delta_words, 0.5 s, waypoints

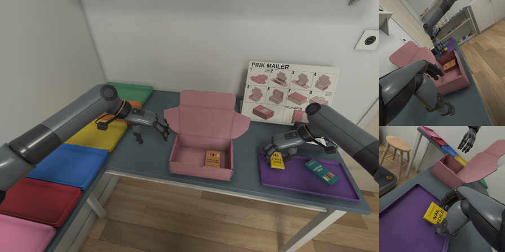R 352 578 459, -1 100 0, -98 -1 18, 46, tips 16 14 123, 26 76 125, 6 76 125, -13 41 58. L -135 477 473, 17 99 2, -98 17 -10, 80, tips 17 2 124, 28 -95 125, 6 -95 125, -17 -95 121. Base. Head 9 41. Camera 1400, 0 66 75, 100 0 0

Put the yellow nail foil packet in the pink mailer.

R left 20 up 40 close 14t502507500i500497500m500497499r500500500 L right 0 close 1t500500500i500500500m500501500r500500500 B500500500 E500500
